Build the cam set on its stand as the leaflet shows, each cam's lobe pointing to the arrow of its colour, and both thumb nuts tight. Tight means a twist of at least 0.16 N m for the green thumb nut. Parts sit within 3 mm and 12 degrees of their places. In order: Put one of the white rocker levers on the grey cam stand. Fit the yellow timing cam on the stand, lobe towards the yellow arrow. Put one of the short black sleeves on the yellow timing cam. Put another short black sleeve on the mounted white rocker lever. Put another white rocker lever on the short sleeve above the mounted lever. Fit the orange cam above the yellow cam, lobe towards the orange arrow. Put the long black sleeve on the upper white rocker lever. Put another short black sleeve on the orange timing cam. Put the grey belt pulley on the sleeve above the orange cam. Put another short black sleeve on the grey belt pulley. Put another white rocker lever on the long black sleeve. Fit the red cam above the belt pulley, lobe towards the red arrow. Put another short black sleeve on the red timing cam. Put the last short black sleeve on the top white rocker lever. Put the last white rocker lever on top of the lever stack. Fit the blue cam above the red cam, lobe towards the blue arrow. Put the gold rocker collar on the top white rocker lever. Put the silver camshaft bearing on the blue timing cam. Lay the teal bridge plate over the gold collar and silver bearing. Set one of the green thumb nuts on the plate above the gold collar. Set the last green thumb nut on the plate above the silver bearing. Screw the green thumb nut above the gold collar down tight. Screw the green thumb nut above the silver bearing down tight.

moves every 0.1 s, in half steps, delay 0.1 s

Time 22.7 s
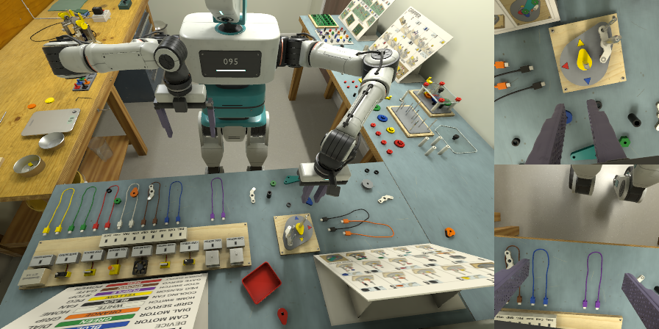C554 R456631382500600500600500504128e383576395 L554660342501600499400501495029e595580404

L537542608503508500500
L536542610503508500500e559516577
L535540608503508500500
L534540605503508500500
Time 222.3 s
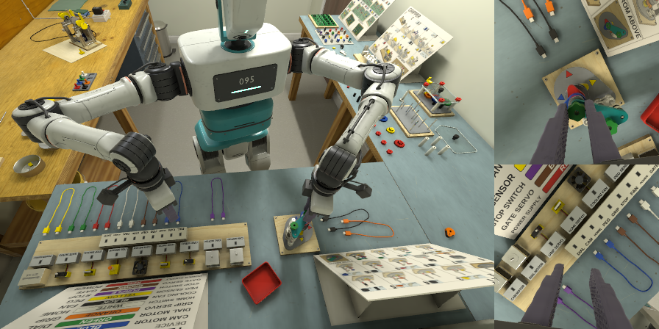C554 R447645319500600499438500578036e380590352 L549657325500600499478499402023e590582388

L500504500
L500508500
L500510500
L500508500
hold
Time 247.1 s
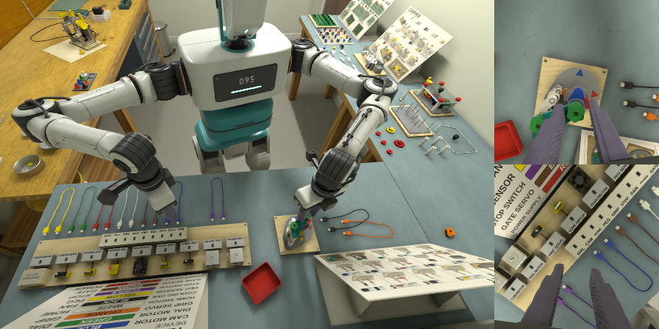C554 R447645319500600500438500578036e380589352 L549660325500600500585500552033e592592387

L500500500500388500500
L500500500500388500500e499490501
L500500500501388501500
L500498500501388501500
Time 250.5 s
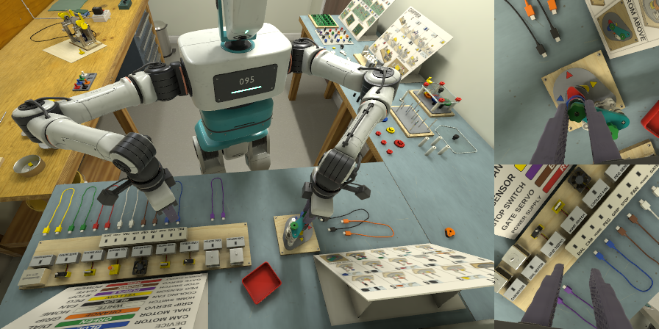C554 R448645319500600500438500578036e380590351 L549660324500600500471500404023e590585387

L499500504501612501500e503510500
L499500504501612501500
L500500506500612500500e503506500
L500500506501612499500
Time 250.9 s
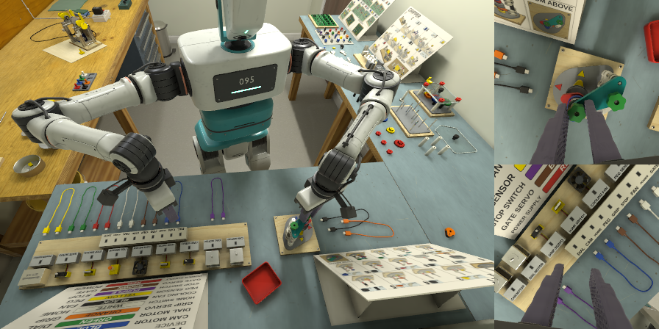C554 R447646319500600500438500578036e380590352 L549660324500600499409500459023e591587387

L500500506501612499500
L503500506501612499500e501508499
L503500506501612499500
L503500506501612499500e500504500
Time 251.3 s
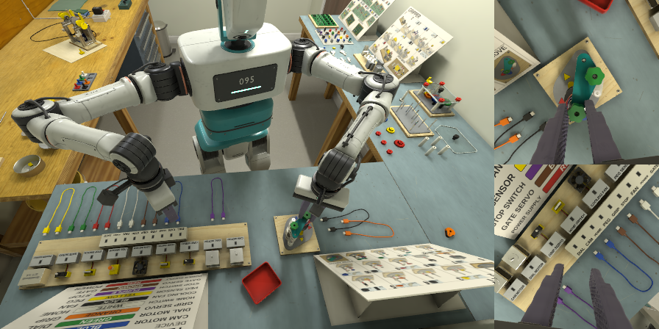C554 R447645319500600500438500578036e380589352 L549660324499600499410500543023e591589387

L504500504501610499500
L504500504501610499500
L504500504500612497500e501500501
L504500504500612497500
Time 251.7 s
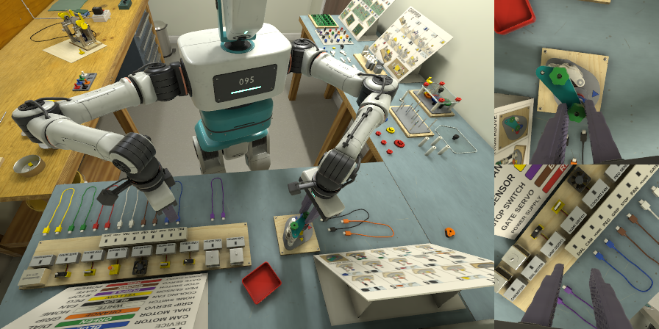C554 R447645319500600500438500578036e380590352 L548660324499600500473500596023e591591387

L506500503501612499500
L504500501500612500500e503502503
L503500503500606500500
L503500503501582499500
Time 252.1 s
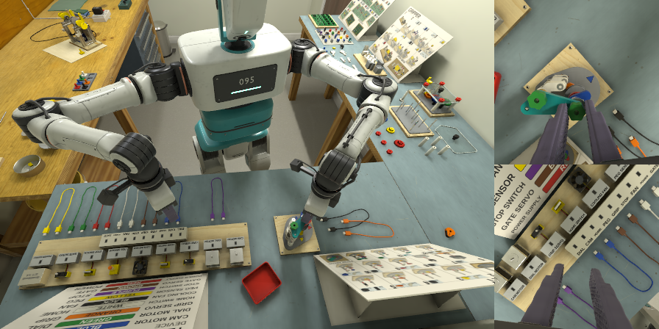C554 R448646319500600500438500578036e380590351 L549660324499600500555501584023e591591387

L501500504500554500500
L503500503500526500500
hold
L503502503501502499500
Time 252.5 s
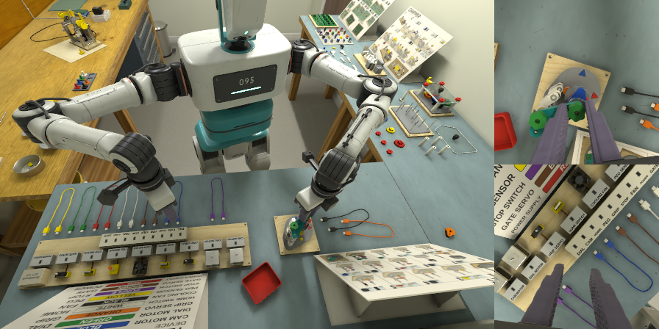C554 R447645319500600499438500578036e380590351 L549660325499600500585501553024e591592387

hold
L501502501501500499513
hold
hold
hold
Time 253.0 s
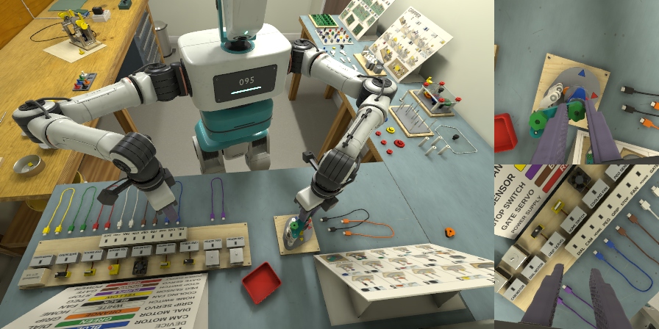C554 R447645320500600499438500578036e380590351 L549660325500600500585500552024e591592387

L501496501
L500486500
L500474503
L502466524
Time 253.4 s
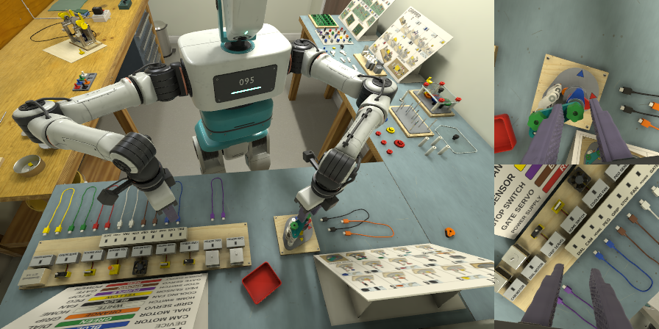C554 R447645320500600500438500578036e380590351 L549659325500600500585500552036e591591387

L505462549e534476528
L507460579e550470546
L508464602
L508466613500500500500
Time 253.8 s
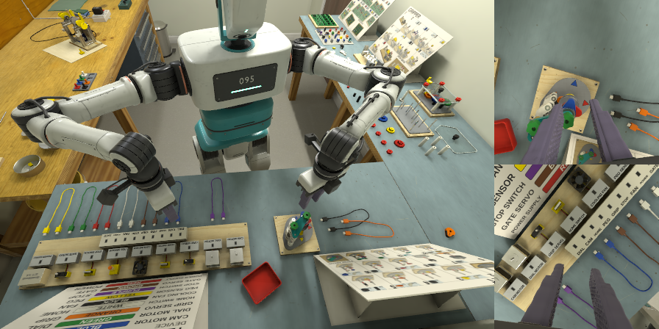C554 R447645319500600500438500578036e380589351 L550650335500600500585500552036e598586393

L508462616
L508462616
L508462613e539480563
L508466605e534480560
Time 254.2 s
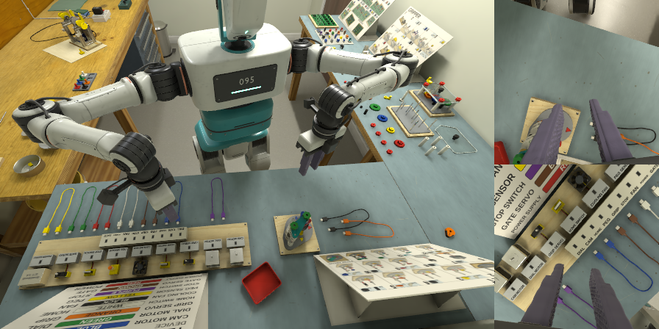C554 R447645320500600500438500578036e380590352 L551642361500600498585501552036e610583408

L506472592e525486552
L504480565e516490538
L504488540
L502494518
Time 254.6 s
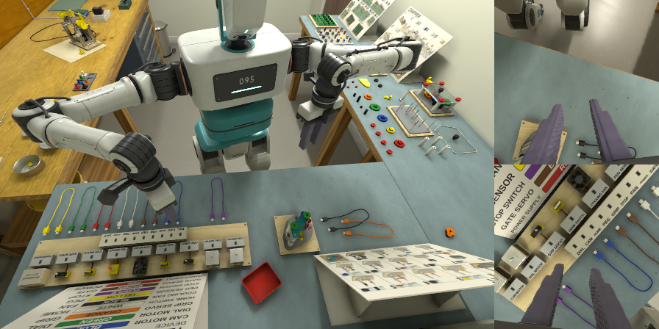C554 R447645320500600500438500578036e380590352 L552636380500600498585501552036e616580420

R500500500
hold
hold
hold
